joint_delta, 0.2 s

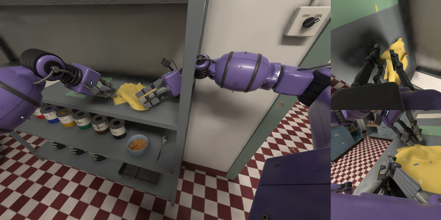R joints 65 92 -30 105 -34 48 -47, 606 -163 960, 22 87 -44, 87 -38 -31, 0. L joints 101 48 -43 89 -111 65 -90, 768 -60 948, 46 -55 -69, 34 -61 71, 24. Torso joints 294. Camera 213 -42 1231, 68 -38 -62, -48 -87 0

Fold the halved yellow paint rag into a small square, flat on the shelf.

R501499499499499500500500 L500500500496499498497499
